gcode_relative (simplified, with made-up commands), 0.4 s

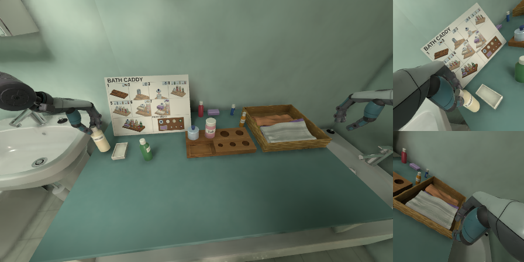R 616 -638 188, 5 0 -100, 100 0 5, 26, tips 22 35 153, 30 81 154, 6 82 155. L 733 385 145, 2 -2 -100, -94 33 -2, 11, tips 21 -41 153, 30 -78 154, 6 -67 154. Base. Head -6 41. Camera 240 -8 528, 75 -7 -66, -10 -100 0

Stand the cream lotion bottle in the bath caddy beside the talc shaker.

T1 G91 G1 X0.0 Y0.0 Z0.0 A0.0 B0.0 C0.0 S26.8
T2 G91 G1 X0.0 Y0.3 Z12.3 A-0.4 B-0.6 C13.2 S0.0
T2 M100 (middle) -0.7 1.0 -0.9
